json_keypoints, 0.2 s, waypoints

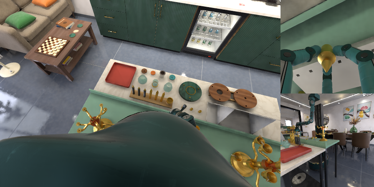R 377 -145 838, 0 -1 -100, -82 -58 1, 27, tips 0 -22 152, 18 10 152, -20 11 151. Base. Camera 92 17 1719, 44 13 -89, 28 -96 0
{"arm": {"points": [377.0, -144.5, 958.3, 395.7, -131.7, 838.1, 357.5, -158.8, 838.4], "thumb": [0.0, -21.8, 151.8], "index": [17.7, 10.2, 151.9], "middle": [-19.7, 11.4, 151.4]}, "base": [0.0, 0.0, 0.000]}

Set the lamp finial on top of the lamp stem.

{"arm": {"points": [370.8, -127.6, 982.2, 381.2, -119.9, 861.8, 356.2, -140.1, 862.6], "thumb": [0.0, -7.2, 145.0], "index": [-1.6, -0.2, 141.5], "middle": [-1.4, 1.5, 142.0]}}
